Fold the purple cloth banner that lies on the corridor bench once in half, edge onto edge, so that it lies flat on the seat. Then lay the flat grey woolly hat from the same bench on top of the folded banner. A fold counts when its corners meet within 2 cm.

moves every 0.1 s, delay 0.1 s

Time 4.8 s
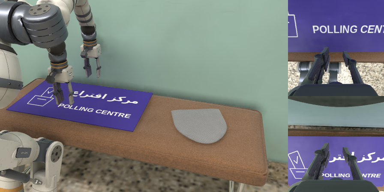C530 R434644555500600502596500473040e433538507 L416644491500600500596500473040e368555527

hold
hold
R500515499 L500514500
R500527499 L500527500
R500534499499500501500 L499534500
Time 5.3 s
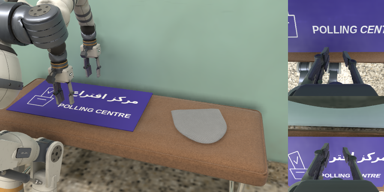C530 R434645555500600502596500472040e434539507 L416645491500600500596500473040e368555527

R500531499 L499531499e500525496
R500525499 L500524500e498524497
R500519500 L500519500e496521498
R500514500 L500514500
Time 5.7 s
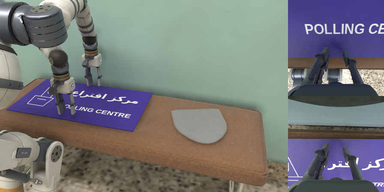C530 R434658554499600501596501472040e434552508 L416658491500600500596500472040e369567525

R500511500 L500510500
R500507500 L500505500
L500503500
hold
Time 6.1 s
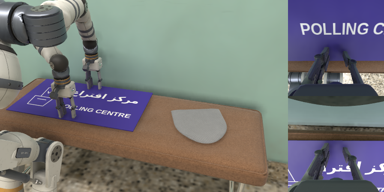C530 R434661554499600501596501472040e434554508 L416661491500600500596500473040e369569524

R500503500500500500490 L500503500500501500490
R500503500500500500490 L500502500500500500490
R500503500500500500490 L500502500500500500500
hold
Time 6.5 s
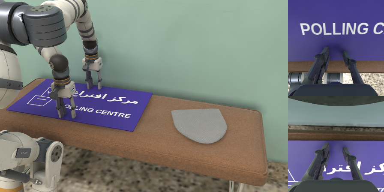C530 R434661555499600501596501472030e434554508 L416661491500600500596500472040e369569524

hold
hold
R501503500500500500492 L500503500500500500492
hold
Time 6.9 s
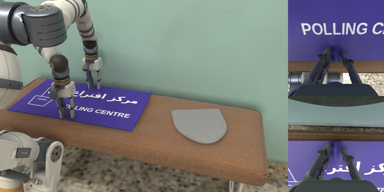C530 R434661555499600501596501472028e434554508 L416661491500600500596500472031e369569524

R501503500500500500492 L500502500500500500490
hold
R500503500500500500493 L500503500
L500503500500500500490
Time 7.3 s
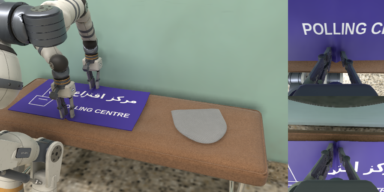C530 R434661555499600501596501473012e435554508 L416661491500600501596500472021e369569524

L500503500500500500490
L500503500499500500491
hold
hold
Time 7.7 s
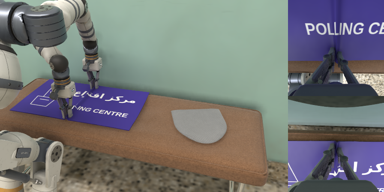C530 R434661555499600501596501473007e435554508 L416661491500600500596500472007e369569524

L500502500500500500500
R500502500500500500495 L500502500500500500495
hold
hold
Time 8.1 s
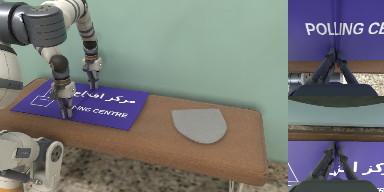C530 R434661555499600501596501473007e435554508 L416661491500600500596500472004e369569524

hold
hold
R501502499
hold
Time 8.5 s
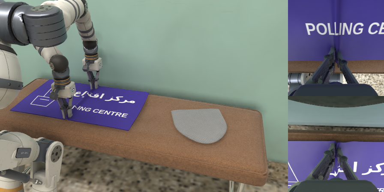C530 R434661555499600501596501473004e434554508 L416661491500600500596500472003e369569524

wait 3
R501491499 L500490499499500499500
R503478498 L502477499498500498500
R508460497 L507460497497500497500
R513448494500501501500 L512449494495500497500
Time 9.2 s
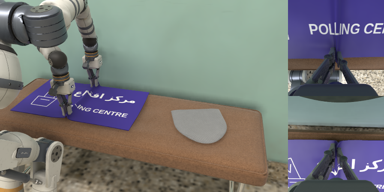C530 R436654554500600502596501473004e435546508 L417653490503600498596497472003e367564526

R519443491 L517444492495501497500
R522444489 L521444489495501496500
R525446488498500501500 L523447488495501496500
R527446487 L525447487495501496500
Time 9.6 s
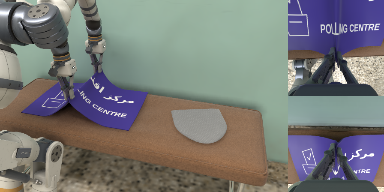C530 R442635551499600503596502472004e439530504 L423634487507599493596491472003e367555528

R529446487499501501500 L526447487495501496500
R528446486499501501500 L526446487495501496500
R527446487 L525446488495501495500
R524447488499500501500 L523448489495501495500
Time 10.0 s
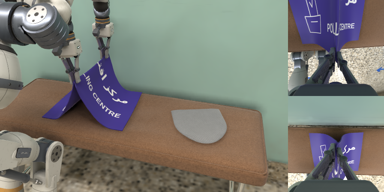C530 R454611545498600502596502471004e447510493 L434611482513598486594484471003e370545525

R518457491 L517458491496501496500
R508472492497500502500e528491481 L510470494497501497500
R507477496498500501500e547502479 L507476497497501498500
R509477499500501500500e546504479 L506478498498501498500
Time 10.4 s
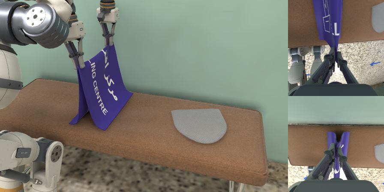C530 R459598542497600500596503471004e457505484 L439597480517597481593478471003e371541524

R509476499e534504482 L506478497498501498500
R505475498e526504485 L505476497498500498500
R505473498500500501500e523505486 L504474498497500498500
R504479499e516504490 L503479498
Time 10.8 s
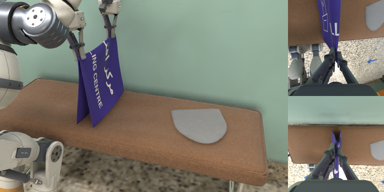C530 R462588541497600501596503471004e469506477 L441588479519596479593476471003e371537523

R502490500e508503496
hold
hold
L500500500
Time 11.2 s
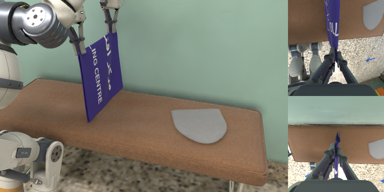C530 R462585541497600501596503471004e471507477 L441585479519596478592475471003e371536523

hold
hold
hold
hold
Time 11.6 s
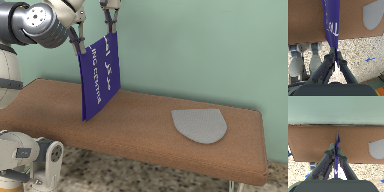C530 R462585541497600501596503471004e470507477 L441585479519596478592475471003e371536523

hold
hold
hold
hold
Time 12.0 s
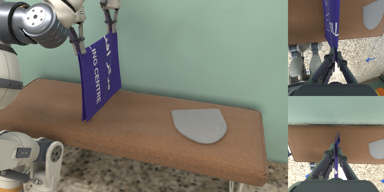C530 R462585541497600501596503471004e470507477 L441585479519596478592475471003e371536523

hold
hold
hold
hold
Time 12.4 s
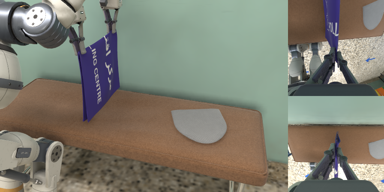C530 R462585541497600501596503471004e470507477 L441585479519596478592475471003e371536523

hold
hold
hold
hold
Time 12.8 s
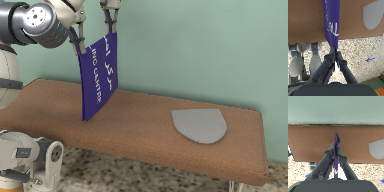C530 R462585541497600501596503471004e470507477 L441585479519596478592475471003e371536523

hold
hold
hold
hold
hold
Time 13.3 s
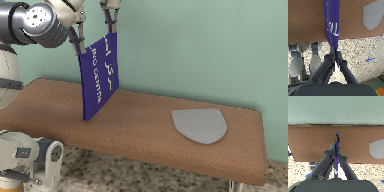C530 R462585541497600501596503471004e470507477 L441585479519596478592475471003e371536523

hold
hold
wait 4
R499500500e511509498
Re520517497
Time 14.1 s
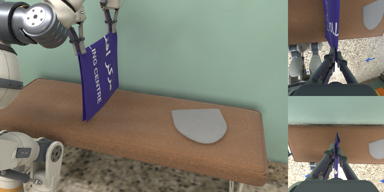C530 R462585541497600501596503471004e471508477 L441585479519596478592475471003e371536523

Re524523497
Re523525498
Re521526498
Re518526500
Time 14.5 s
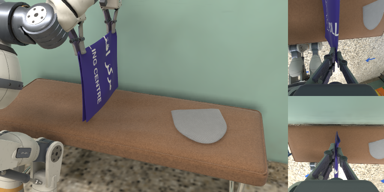C530 R462585541497600501596503471004e478515476 L441585479519596478592475471003e371536523

Re516528501
R500501500e514528501
R494504502501501500500e508522504 L493503502
R483509505503501500500e502514506 L483509505501500499500
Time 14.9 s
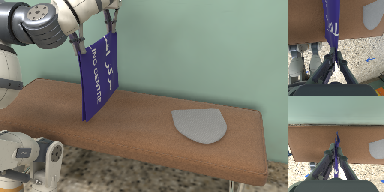C530 R462585541497600501595504470004e485527477 L441586479519596478592475471003e370536523

R470518509504500500500e495507510 L470518509
R461526511506500500500e491506514 L462526511502500500500
R458533512506500501500e488508518 L458532513502499501500
R458536512507500501500e487510519 L458536513502499501500
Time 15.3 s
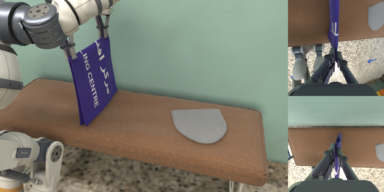C530 R448595545498600507595504470004e482530482 L427595483521596481592475471003e359539531

R460538511506500501500e486514520 L460538512502500501500
R461539511506500501500 L461539511502500501500
R461539511506500501500 L462539511502500501500
R460539511507500501500 L461539511502499501500
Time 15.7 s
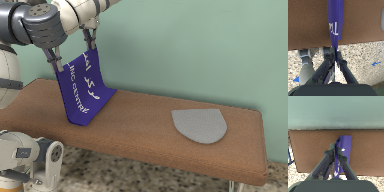C530 R435608549498599513595506470004e477534488 L414608487520597484593476471003e350544536

R461539511507500501500 L461539512
R461540511507500501500 L461539512502500501500
R462539511506501500500e472523520 L462539511502500501500e465523506
R461539511506501500500e470527519 L461540511503499500500
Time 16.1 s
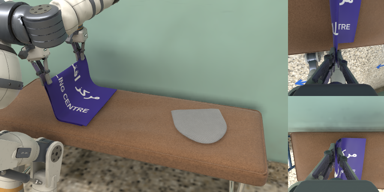C530 R418625554498598522595509470004e465542499 L397626492520597487593477471003e334553540

R461539511507500500500 L461540511503499500500
R462539511507500501500 L462539512
R462538511507500501500 L462539512502500501500
R462538512506501500500 L462539511503499501500
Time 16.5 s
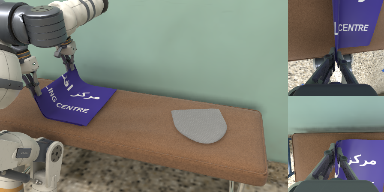C530 R403640558498596529595511470004e451553505 L382641497520597489593478471003e319562540

R461538512507500500500 L461539511
R461537512507500500500e461538501 L461538512503499500500
R466530510507500501500e467535498 L465532510
R473522508505501500526 L472523508502500501526
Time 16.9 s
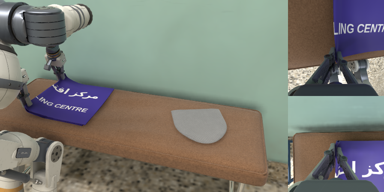C530 R389653562499594534595512471004e438563507 L369655501520598493593479471003e308567537

R484511506504500500500 L482513505
R492505503
L497502501
R500500501
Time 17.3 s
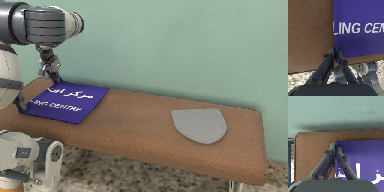C530 R383657563499593538595513471006e430570506 L363659502519598494593480471014e301569534

hold
hold
R500500500
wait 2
R485500505 L486500505e482498493
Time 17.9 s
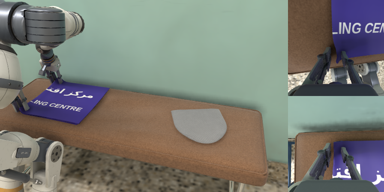C530 R383657564499592538595514471030e430570506 L363660502519598494594480471030e301569534

R473498508 L473497509e469489489
R475484506 L475484508e469482489
R493469501500501500500 L489468503e481474495
R514461493500503500500 L499454504500500501500e488466499
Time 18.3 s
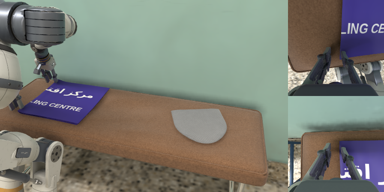C530 R376654566499592538595513471030e424568506 L355656505519598494594480471030e290562531

R528462483499505500503 L500448510499500503500e493459500
R540471474498508500500 L498451523498501506500
R547480471498509500505e550473497 L497460534497501508500
R551488468497510499500e549481493 L497475538497501508500
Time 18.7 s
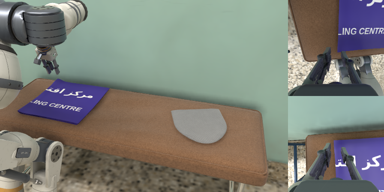C530 R387641558501593538592514464034e441555507 L354637511515599493594484471030e288546530

R552492468497510499500 L498488532497501507500
R552494467497510500500 L498497519
R552495468497510500504 L499499508
R551495468496510500500 L500500501500500501500
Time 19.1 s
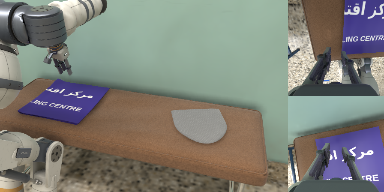C530 R405637548505593536588513453035e456550504 L353632521508599489595489470030e290542530

R552496467496510499500e541491477
R553497467497510499500e544493472
R552498467497510499504
R552499467497510500500
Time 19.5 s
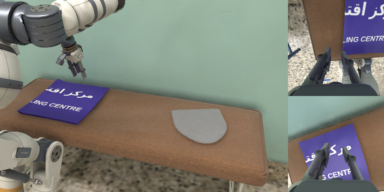C530 R424635535509594532581512442039e473546494 L353632521507599489595490470030e290542531

R553498467497510500500
R553499467497511500500
R552499467497511500500
R552500467497510500500
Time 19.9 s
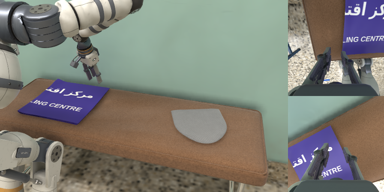C530 R444634522512595528572511432043e488543479 L353632521507599489595490470030e290542531

R552500467497510500503e528502446
R553501466497510500500e525505440
R553501466497510500504e519508439
R553501467497510500500
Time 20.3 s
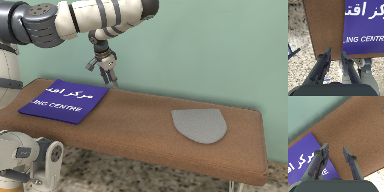C530 R467634508514596523561510422046e502544451 L353632521507599489595490470030e290542531

R552502467497510500500
R552503467498511500500
R552504466498511500500
R551505466498510500500
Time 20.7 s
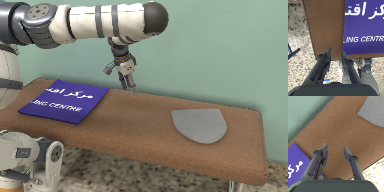C530 R485635497516597519552509415047e504549432 L353632521507599489595490470030e290542531

R552506466497510500500
R552506466497510500500e488520461
R552505466497510500500e488514468
R552506466498510500500
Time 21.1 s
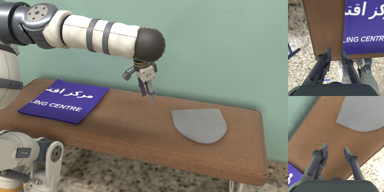C530 R505636485516597515540508409047e500559412 L353632521507599489595490470030e290542531

R552506466498510500500
R552506466498510500500
R552507466498511501500
R552507466498511501500
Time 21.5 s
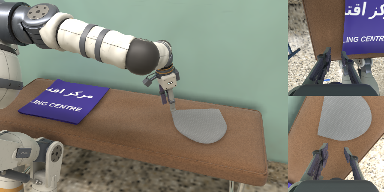C530 R524638472516598511528506404047e496563404 L353632521507599489595490470030e290542531

R552507466498510500500
R551506467498509500500
R550506468498510500500
R542505473498508500500
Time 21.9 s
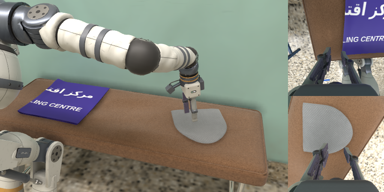C530 R544641460515599507515505401047e497562405 L353632521507599489595490470030e290542531

R531504479499506500500
R518502488
hold
R502500499
